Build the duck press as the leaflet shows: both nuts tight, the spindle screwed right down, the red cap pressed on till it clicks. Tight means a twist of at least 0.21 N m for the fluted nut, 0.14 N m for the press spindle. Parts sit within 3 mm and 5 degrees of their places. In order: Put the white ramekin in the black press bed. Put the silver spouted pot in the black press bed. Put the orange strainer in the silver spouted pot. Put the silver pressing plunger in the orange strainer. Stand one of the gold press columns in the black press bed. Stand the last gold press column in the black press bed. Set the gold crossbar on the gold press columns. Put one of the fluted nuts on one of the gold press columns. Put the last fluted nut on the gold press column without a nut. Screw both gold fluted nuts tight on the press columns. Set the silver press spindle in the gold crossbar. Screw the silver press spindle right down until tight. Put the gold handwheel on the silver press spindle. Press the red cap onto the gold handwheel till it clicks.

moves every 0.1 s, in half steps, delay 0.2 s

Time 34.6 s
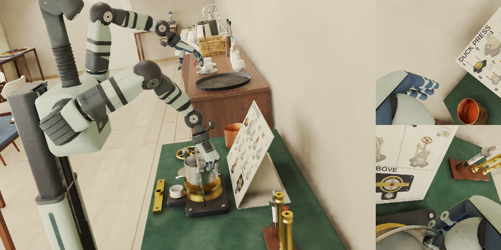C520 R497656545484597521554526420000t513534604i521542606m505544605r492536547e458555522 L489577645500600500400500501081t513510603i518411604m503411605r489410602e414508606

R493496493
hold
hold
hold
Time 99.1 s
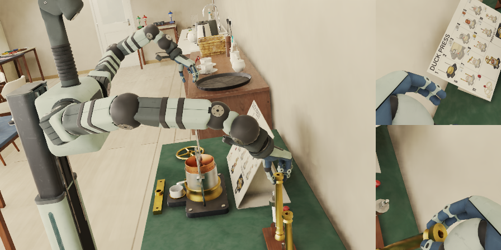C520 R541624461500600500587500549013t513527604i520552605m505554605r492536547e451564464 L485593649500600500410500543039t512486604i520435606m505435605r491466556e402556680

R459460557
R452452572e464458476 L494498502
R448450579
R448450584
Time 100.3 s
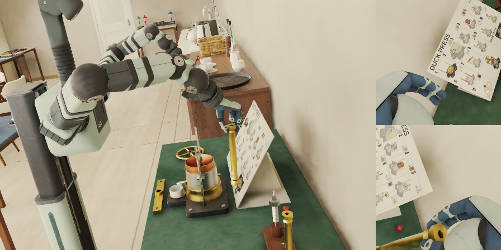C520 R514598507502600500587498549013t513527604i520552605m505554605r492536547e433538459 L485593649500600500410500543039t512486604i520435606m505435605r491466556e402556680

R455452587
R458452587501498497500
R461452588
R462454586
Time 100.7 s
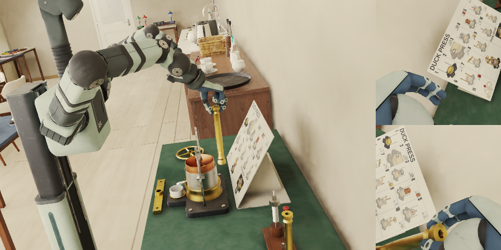C520 R505588527505600500587496549013t513527604i520552605m505554605r492536547e433531467 L485593649500600500410500543039t512486604i520435606m505435605r491466556e402556680

R463458588t499510497i499494498
R463460588
R463464588
R464468590e504480573
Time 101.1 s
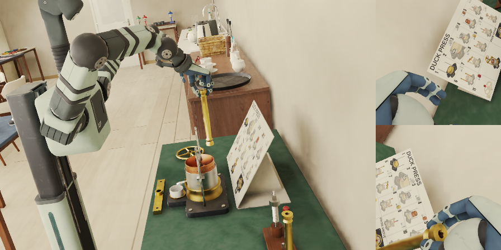C520 R497579547505600500587496549013t513527604i520552605m505554605r492536547e433523481 L485593649500600500410500543039t512486604i520435606m505435605r491466556e402556680

R466474591e504486577
R470480594e502488584
R475488587501500497500
R481500571
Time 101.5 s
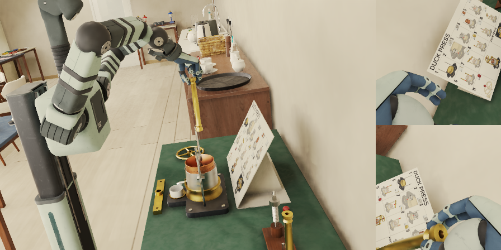C520 R490574568505600500587496549013t512527604i520551605m505554605r492536547e433519498 L485594649500600500410500543039t512486604i520435606m505435605r491466556e402556679

R486504543
R493500515
hold
hold
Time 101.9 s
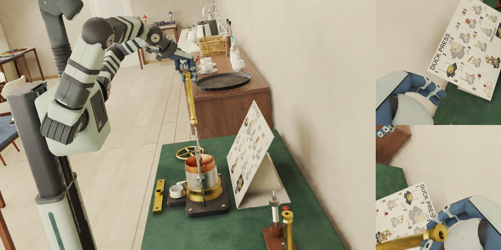C520 R486574582506600500587495549013t512527604i520551605m505554605r492536547e432518507 L485594649500600500409500543039t512486604i520435606m505435605r491466556e402555679

hold
R497496499500500500500
hold
R497502499
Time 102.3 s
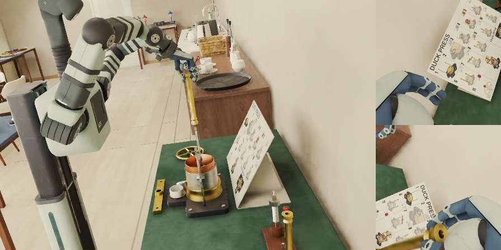C520 R486574582506600500587495549013t512527604i520551605m505554605r492536547e432518507 L485593649500600500410500543039t512486604i520435606m505435605r491466556e402556679

R496506501
R496506501
R496506501
hold
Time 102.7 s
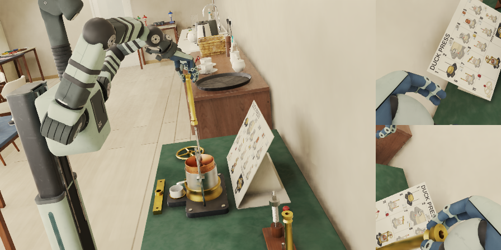C520 R486576582506600500587495549013t512527604i520551605m505554605r492536547e433519508 L485593649500600500409500543039t512486604i520435606m505435605r491466556e402556679

hold
hold
hold
hold
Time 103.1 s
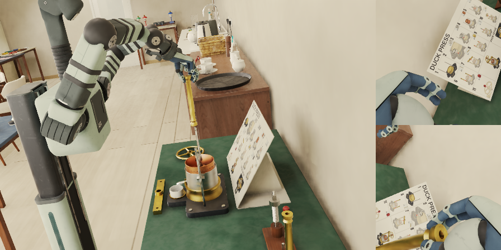C520 R486577583506600500587495549013t512527604i520551605m505554605r492536547e433519508 L485594649500600500410500543039t512486604i520435606m505435605r491466556e402556679

R497496495
hold
R497496495
hold
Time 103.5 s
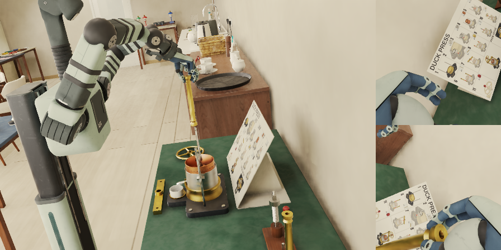C520 R486577582506600500587495549013t512527604i520551605m505554605r492536547e433519508 L485593649500600500410500543039t512486604i520435606m505435605r491466556e402556679

hold
hold
R498496497
R499496496
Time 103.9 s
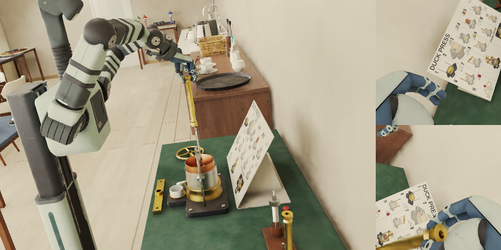C520 R486577582506600500587495549013t512527604i520551605m505554605r492536547e433519508 L485593649500600500410500543039t512486604i520435606m505435605r491466556e402556679

R500498493
R500498493
R498496494
hold
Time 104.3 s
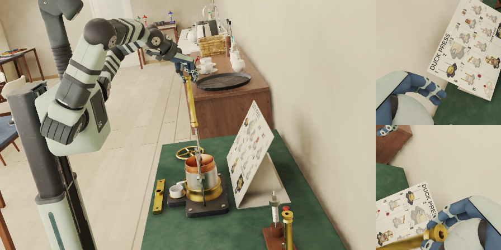C520 R487577581506600500587495549013t512527604i520551605m505554605r492536547e434519507 L485593649500600500410500543039t512486604i520435606m505435605r491466556e402556679

hold
hold
R499500498
R499506498
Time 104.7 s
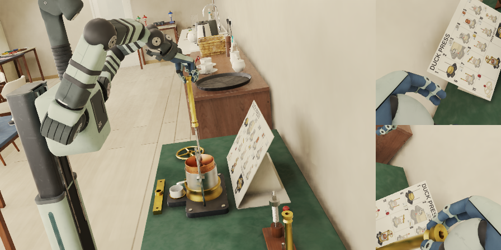C520 R487577581506600500587495549013t512527604i520551605m505554605r492536547e433519507 L485593649500600500410500543039t512486604i520435606m505435605r491466556e402556679

R498508497
R498504497t501510497m500492497
R497504495
hold
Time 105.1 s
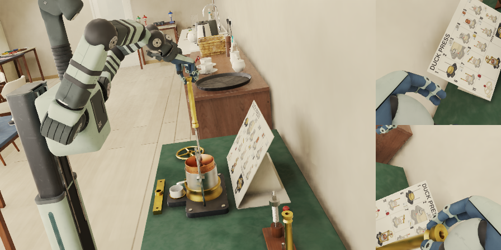C520 R487578581506600500587495549013t512527604i520551605m505554605r492536547e434519507 L485593649500600500410500543039t512486604i520435606m505435605r491466556e402556679

hold
hold
R496496498
R496492498
R496492498
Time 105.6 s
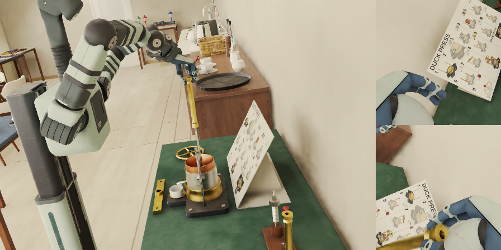C520 R487578581506600500587495549012t512527604i520551604m505554605r492536547e434519507 L485593649500600500410500543039t512486604i520435606m505435605r491466556e402556679

R498492497
hold
hold
R496494498499500498500
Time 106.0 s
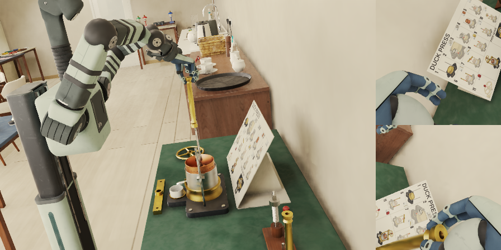C520 R487578581506600500587495549013t513527604i520551605m505553605r492536547e434519507 L485593649500600500410500543039t512486604i520435606m505435605r491466556e402556679

hold
R496494501496500498500
R496494501
hold
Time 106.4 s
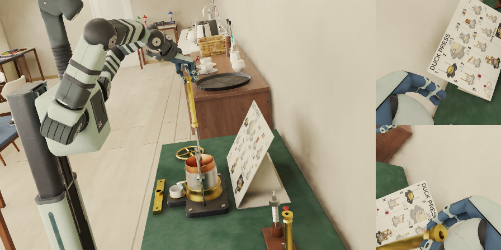C520 R487577581507600498587495549013t513527604i520551605m505553605r492536547e433519508 L485593649500600500410500543039t512486604i520435606m505435605r491466556e402556679

hold
hold
hold
R498496497
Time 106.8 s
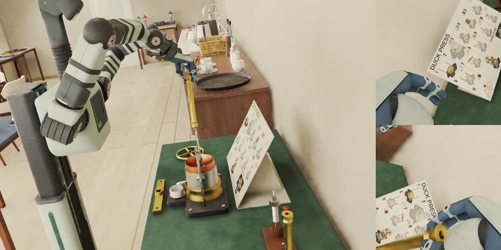C520 R487577581507600498587495549013t513527604i520551605m505553605r492536547e433519508 L485593649500600500410500543039t512486604i520435606m505435605r491466556e402556679

hold
hold
hold
R499494498
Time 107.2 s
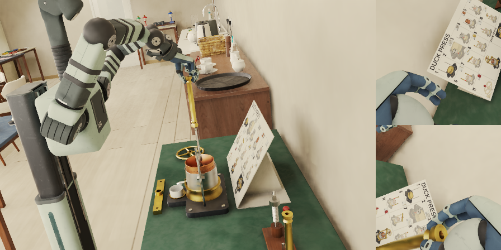C520 R487577581507600498587495549013t513527604i520551605m505553605r492536547e433519508 L485593649500600500410500543039t512486604i520435606m505435605r491466556e402556679

hold
hold
hold
R497502495
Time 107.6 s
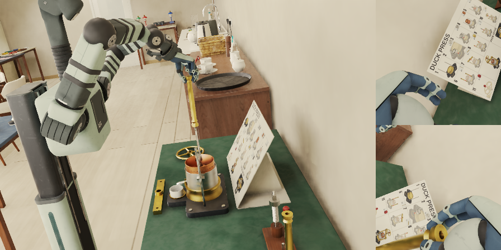C520 R487577581507600498587495549013t513527604i520551605m505553605r492536547e433519509 L485593649500600500410500543039t512486604i520435606m505435605r491466556e402556679

R495506493
R495506496
R496506498
hold
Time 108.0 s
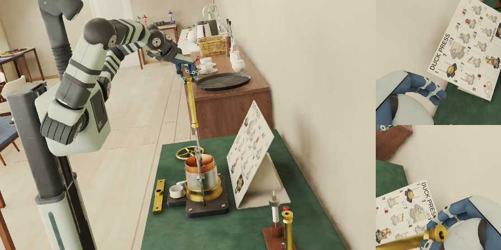C520 R487578581507600498587495549013t513527604i520551605m505553605r492536547e433519508 L485593649500600500410500543039t512486604i520435606m505435605r491466556e402556679

hold
hold
R493500500498500497500
R491504501497500495500
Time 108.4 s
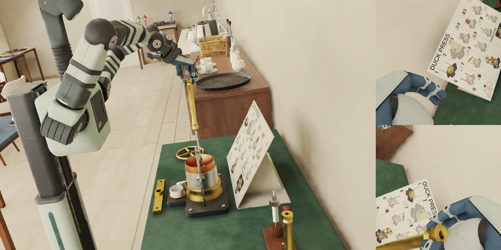C520 R487579581507600498587495549013t513527604i520551605m505553605r492536547e434519508 L485593649500600500410500543039t512486604i520435606m505435605r491466556e402556679

R494502502
R496498501
hold
hold
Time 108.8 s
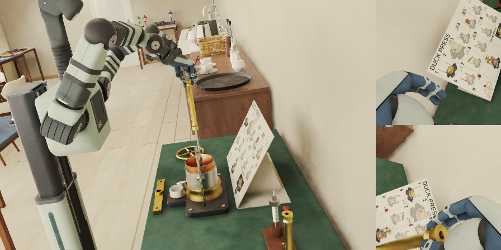C520 R486581582509600496587494549013t513527604i520551605m505553605r492536547e433519510 L485593649500600500410500543039t512486604i520435606m505435605r491466556e402556679

R498496494
R498498494
hold
hold
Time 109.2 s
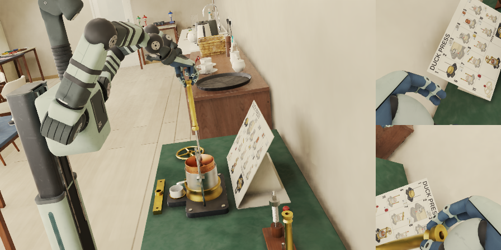C520 R486581581509600496587494549013t513527604i520551605m505553605r492536547e433519509 L485593649500600500410500543039t512486604i520435606m505435605r491466556e402556679

hold
R498500497
R498504497t499510497i499497499m500492496
R498504497
R498504497
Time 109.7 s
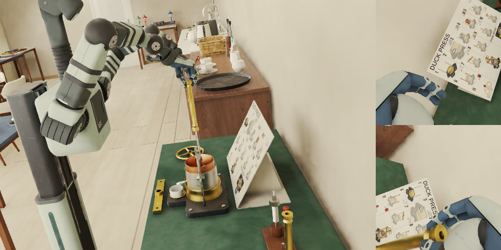C520 R487582581509600496587494549013t513527604i520551605m505553605r492536547e434519509 L485593649500600500410500543039t512486604i520435606m505435605r491466556e402556679

hold
hold
R498502497
hold
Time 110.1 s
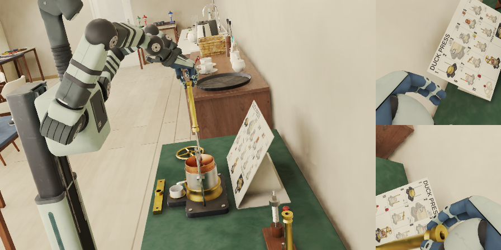C520 R487582581509600496587494549012t512527604i519551604m505553604r492536547e434520509 L485593649500600500410500543039t512486604i520435606m505435605r491466556e402556679

hold
R496496498
R496490498
hold
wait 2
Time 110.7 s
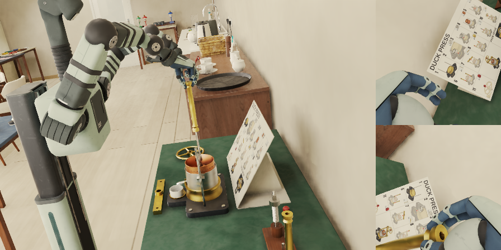C520 R486582581509600496587494549013t512527604i519551604m505553605r492536547e434519509 L485594649500600500410500543039t512486604i520435606m505435605r491466556e402556679

hold
R498496497
R498500497
R496502498
R496502498
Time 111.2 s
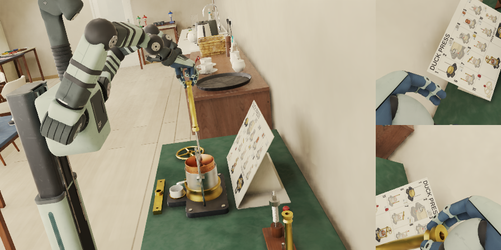C520 R486582581509600496587494549013t512527604i519551604m505553605r492536547e434519509 L485593649500600500410500543039t512486604i520435606m505435605r491466556e402556679

R498500497
hold
hold
hold
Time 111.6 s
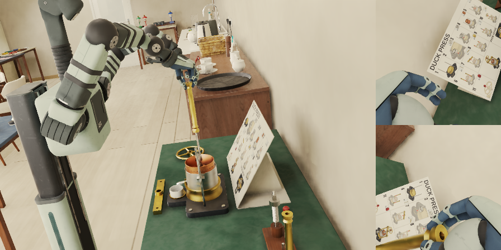C520 R487583581509600496587494549013t512527604i519551604m505553605r492536547e434520509 L485593649500600500410500543039t512486604i520435606m505435605r491466556e402556679

R496506501499500498500
R495518503
R497538502
R497552499e527522511
R496560498e530526511
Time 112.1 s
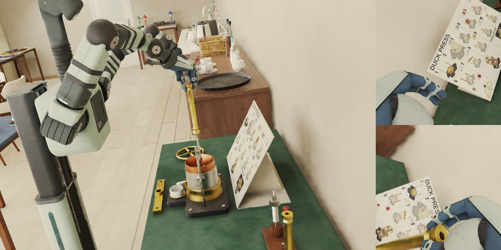C520 R486588582510599495587494549013t512527604i519551604m505553605r492536547e436521510 L485593649500600500410500543039t512486604i520435606m505435605r491466556e402556679

R496558498500500500500e526524514
R496560498
R494560499
R494558499
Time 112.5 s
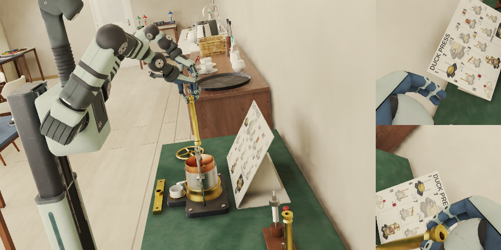C520 R486600582509599495587494549013t512527604i519551604m505553605r492536547e442526512 L485593649500600500410500543039t512486604i520435606m505435605r491466556e402555679

R496558498
R496558498
R497558495
R495560496
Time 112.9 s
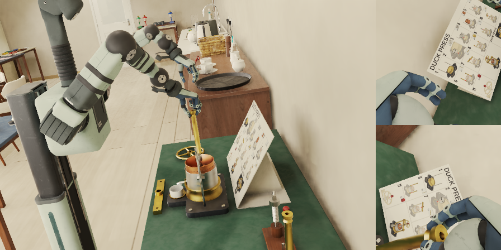C520 R486616582509599495587494549013t512527604i519551604m505553605r492536547e446532516 L485593649500600500410500543039t512486604i520435606m505435605r491466556e402556680

R494560499
R496560498
R498556497e521542517
R498538497e517534510
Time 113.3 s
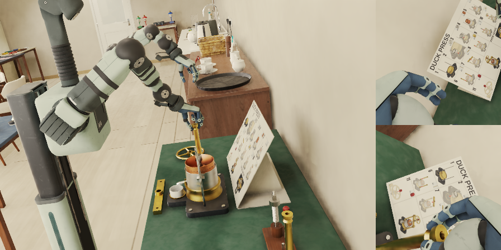C520 R486629582509599495587494549013t512527604i519551605m505554605r492536547e451539520 L485594649500600500410500543039t512486604i520435606m505435605r491466556e402556680

R498520497
hold
hold
hold
